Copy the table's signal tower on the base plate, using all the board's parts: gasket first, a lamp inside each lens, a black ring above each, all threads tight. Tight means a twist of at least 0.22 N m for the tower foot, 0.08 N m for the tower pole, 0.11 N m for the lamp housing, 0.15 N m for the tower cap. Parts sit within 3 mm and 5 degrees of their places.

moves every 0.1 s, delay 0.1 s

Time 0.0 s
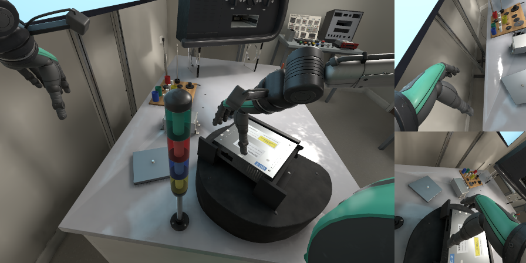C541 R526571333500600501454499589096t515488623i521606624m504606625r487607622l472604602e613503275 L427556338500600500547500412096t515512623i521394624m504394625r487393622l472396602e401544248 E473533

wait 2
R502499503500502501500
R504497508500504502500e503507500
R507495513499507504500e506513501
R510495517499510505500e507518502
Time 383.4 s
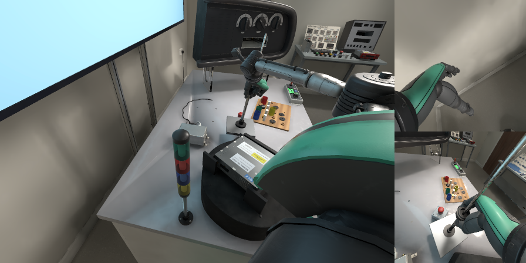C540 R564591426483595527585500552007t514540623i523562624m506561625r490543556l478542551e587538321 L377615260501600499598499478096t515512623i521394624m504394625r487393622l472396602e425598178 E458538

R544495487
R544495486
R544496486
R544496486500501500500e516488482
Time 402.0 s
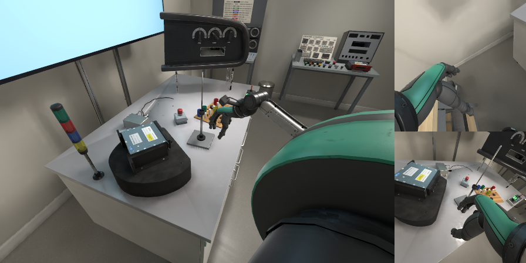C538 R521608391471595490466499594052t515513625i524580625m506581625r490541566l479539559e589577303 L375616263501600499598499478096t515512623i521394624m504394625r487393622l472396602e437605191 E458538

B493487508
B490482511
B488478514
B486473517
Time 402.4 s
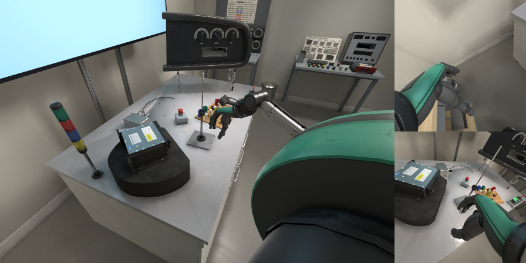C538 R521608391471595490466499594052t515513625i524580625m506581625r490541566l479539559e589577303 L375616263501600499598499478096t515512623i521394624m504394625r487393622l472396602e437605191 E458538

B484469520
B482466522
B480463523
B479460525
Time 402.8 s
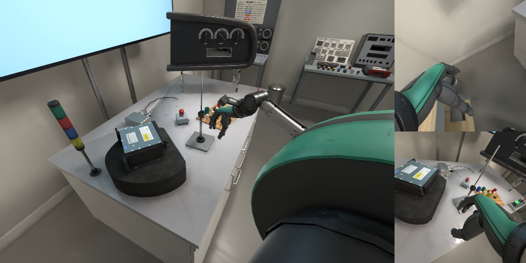C538 R521608391471595490466499594052t515513625i524580625m506581625r490541566l479539559e590577303 L375616263501600499598499478096t515512623i521394624m504394625r487393622l472396602e437605191 E458538

B478458526
B478457527
B477456527
B477456528
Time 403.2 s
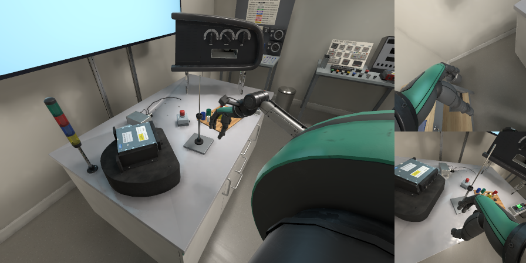C538 R521608391470595490466499594052t515513625i524580625m506581625r490541566l479539559e589577303 L375616263501600499598499478096t515512623i521394624m504394625r487393622l472396602e436605191 E458538

B477456528
B477457527
B478458526
B479461524
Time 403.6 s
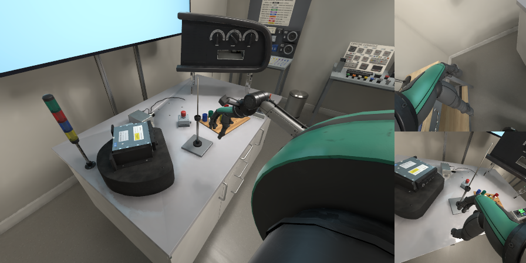C538 R521608391470595490466499594052t515513625i524580625m506581625r490541566l479539559e589577303 L375616263501600499598499478096t515512623i521394624m504394625r487393622l472396602e436605191 E458538

B481464523
B482467521
B485470519
B486474516
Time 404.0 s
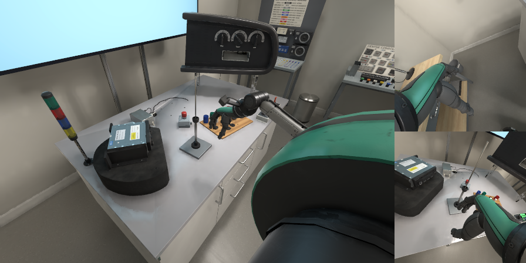C538 R521608391470595490466499594052t515513625i524580625m506581625r490541566l479539559e589577303 L375616263500600499598499478096t515512623i521394624m504394625r487393622l472396602e436605191 E458538

B489479513
B491484510
B494489507
B496493505
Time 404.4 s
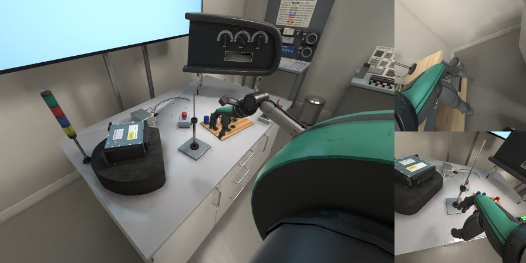C538 R520608391470595490466499594052t515513625i524580625m506581625r490541566l479539559e589577302 L375616263500600499598499478096t515512623i521394624m504394625r487393622l472396602e436605191 E458538

B499496502
B500495502
B499491503
B499484505
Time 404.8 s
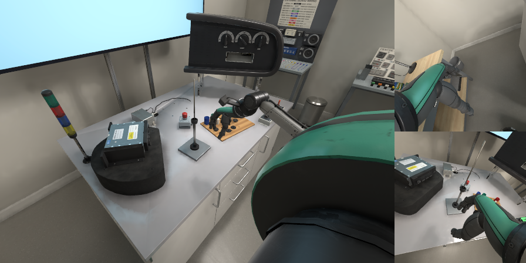C538 R521608391471595490466499594052t515513625i524580625m506581625r490541566l479539559e590577303 L375616263501600499598499478096t515512623i521394624m504394625r487393622l472396602e437605191 E458538

B499478507
B499472509
B499468511
B499463513
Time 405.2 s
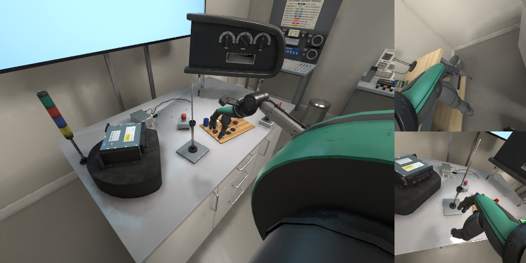C538 R521608391470595490466499594052t515513625i524580625m506581625r490541566l479539559e589577303 L375616263501600499598499478096t515512623i521394624m504394625r487393622l472396602e436605191 E458538

B498458514
B498454515
B498451517
B498448518
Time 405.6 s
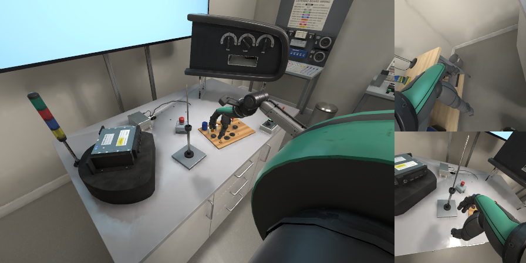C538 R521608391471595490466499594052t515513625i524580625m506581625r490541566l479539559e589577303 L375616263501600499598499478096t515512623i521394624m504394625r487393622l472396602e437605191 E458538

B498446518
B499445518
B498444519
B498443519
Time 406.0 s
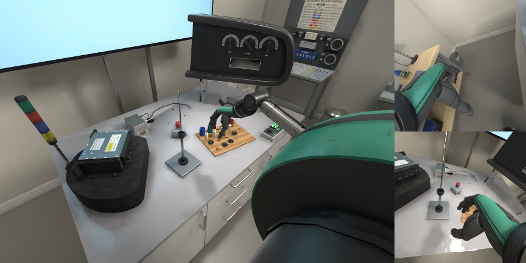C538 R521608391471595490466499594052t515513625i524580625m506581625r490541566l479539559e589577303 L375616263501600499598499478096t515512623i521394624m504394625r487393622l472396602e437605191 E458538

B498443519
B498445519
B498447518
B498449517
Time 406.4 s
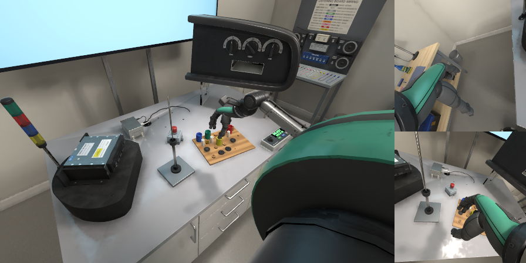C538 R521608391470595490466499594052t515513625i524580625m506581625r490541566l479539559e587577300 L375616263500600499598499478096t515512623i521394624m504394625r487393622l472396602e434605189 E458538

B499451516
B499455516
B499459514
B498464512
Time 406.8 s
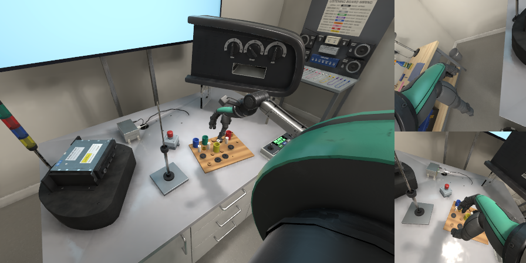C538 R521608391470595490466499594052t515513625i524580625m506581625r490541566l479539559e589577302 L375616263500600499598499478096t515512623i521394624m504394625r487393622l472396602e436605190 E458538

B498469510
B499474509
B499480507
B499486505
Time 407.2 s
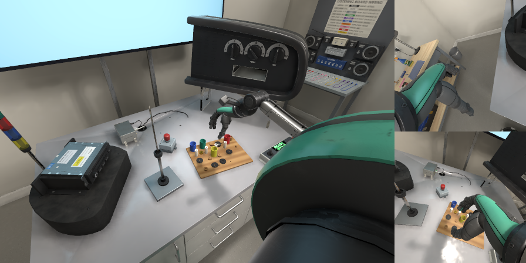C538 R521608391470595490466499594052t515513625i524580625m506581625r490541566l479539559e589577303 L375616263500600499598499478096t515512623i521394624m504394625r487393622l472396602e436605191 E458538

B499492503
B500495502
B500494503
B499489507
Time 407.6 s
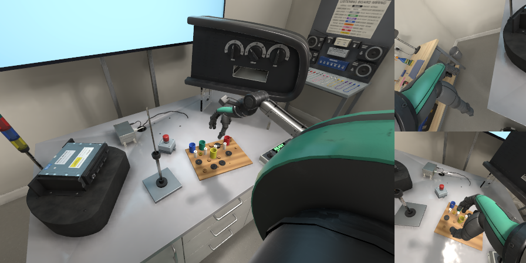C538 R521608391471595490466499594052t515513625i524580625m506581625r490541566l479539559e590577303 L375616263501600499598499478096t515512623i521394624m504394625r487393622l472396602e437605191 E458538

B498482513
B497474518
B496468522
B496462525
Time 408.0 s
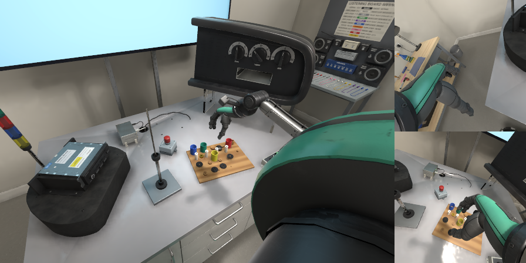C538 R521608391471595490466499594052t515513625i524580625m506581625r490541566l479539559e590577303 L375616263501600499598499478096t515512623i521394624m504394625r487393622l472396602e437605191 E458538

B496458529
B496453532
B495451534
B495448535
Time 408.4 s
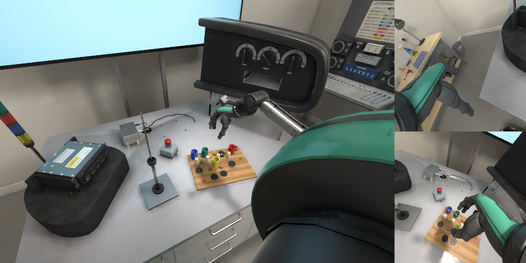C538 R521608391471595490466499594052t515513625i524580625m506581625r490541566l479539559e590577303 L375616263501600499598499478096t515512623i521394624m504394625r487393622l472396602e437605191 E458538

B495448536
B495448536
B495449535
B495451533
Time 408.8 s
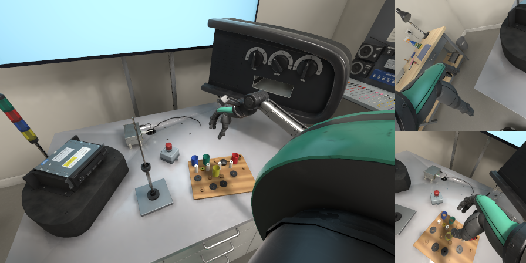C538 R521608391470595490466499594052t515513625i524580625m506581625r490541566l479539559e589577303 L375616263501600499598499478096t515512623i521394624m504394625r487393622l472396602e436605191 E458538

B496455531
B496459528
B497464524
B497470520
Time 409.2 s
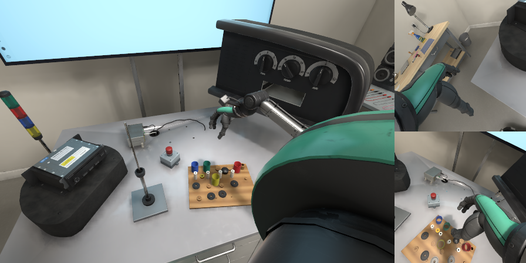C538 R521608391470595490466499594052t515513625i524580625m506581625r490541566l479539559e589577302 L375616263500600499598499478096t515512623i521394624m504394625r487393622l472396602e436605191 E458538

B497477516
B498484511
B499491506
hold
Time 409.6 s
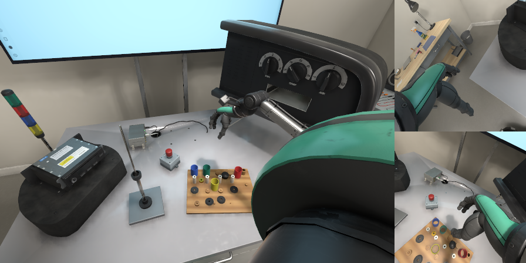C538 R520608391470595490466499594052t515513625i524580625m506581625r490541566l479539559e588577302 L375616263500600499598499478096t515512623i521394624m504394625r487393622l472396602e436605191 E458538

hold
hold
hold
hold
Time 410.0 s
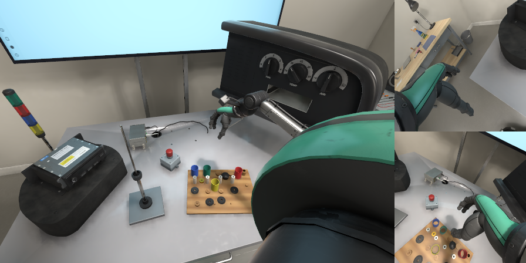C538 R521608391471595490466499594052t515513625i524580625m506581625r490541566l479539559e589577303 L375616263501600499598499478096t515512623i521394624m504394625r487393622l472396602e437605191 E458538

hold
Rt500497500i499504501m500495499
Rt500490501i497512502m499483489
Rt500481500i494519500m499470472
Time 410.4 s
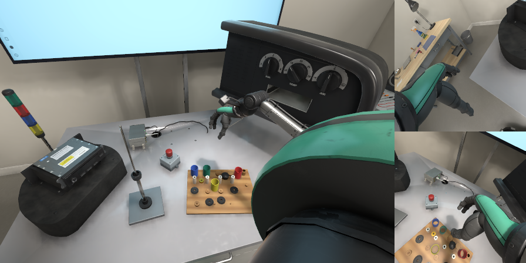C538 R521608391470595490466499594055t515509625i522587627m505573621r490541566l479539559e589577303 L375616263501600499598499478096t515512623i521394624m504394625r487393622l472396602e436605191 E458538

Rt500479498i494519497m500470459
Rm500485466
Rm501494483
Ri498502499m501498493
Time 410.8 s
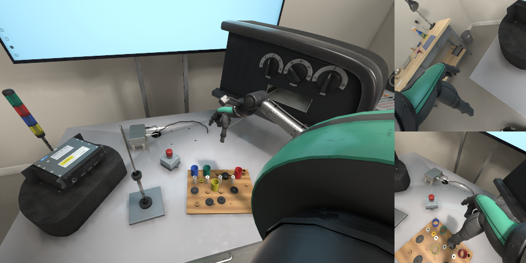C538 R521608391470595490466499594071t515489623i517605624m506544579r490541566l479539559e589577303 L375616263501600499598499478096t515512623i521394624m504394625r487393622l472396602e436605191 E458538

Rm501499496
Ri499500500
hold
hold
hold
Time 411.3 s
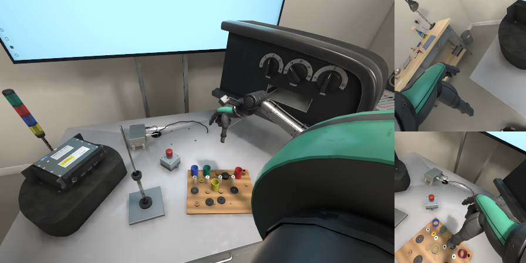C538 R521608391470595490466499594071t515488623i515606624m507543575r490541566l479539559e589577303 L375616263501600499598499478096t515512623i521394624m504394625r487393622l472396602e436605191 E458538

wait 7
R498513500500498500500t501509501i500489502
R496529501500496500500t501514501i500483500
R495546502500493500500t500514499i500484496
R494554503500490500500t500511493i500488488
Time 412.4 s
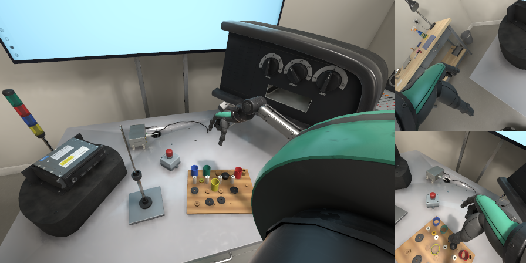C538 R519618392471595488461500592049t516502624i515588623m507543575r490541566l479539559e587579303 L375616263501600499598499478096t515512623i521394624m504394625r487393622l472396602e436605191 E458538

R494560502500487500500t500511486i501489484
R493562502500487500500t501510485i500497493
R493561502500487500500t500505491i500497494
R493557502501488500500t499502498i500500499
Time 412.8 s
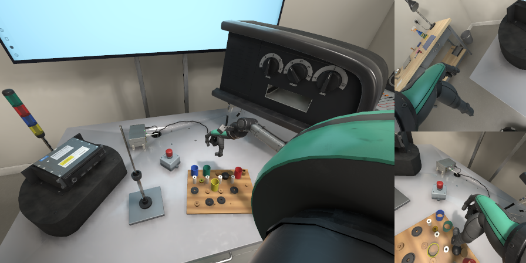C538 R517643392474595482445501583032t516515609i516579610m507543575r490541566l479539559e578585306 L375616263501600499598499478096t515512623i521394624m504394625r487393622l472396602e436605191 E458538

R495545501501492500500t499503500i500496498m500500498r500500499l500500499
R496531500501495500500t500501500i500499500m500500499r500499500l500501500
R498515500t500504499i500497499m500500499r500500499l500500499
Rt501508497i501493497m500500497r500500497l500500497
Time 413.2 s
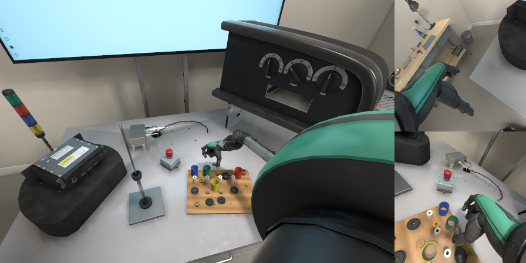C538 R515657393475595480437500578028t515517609i516576608m507544574r490540565l479539559e569589308 L375616263501600499598499478096t515512623i521394624m504394625r487393622l472396602e437605191 E458538

Rt501500498i500501499m500500501r500500501l500500501
Rt500497499
R500500500l500500502
hold
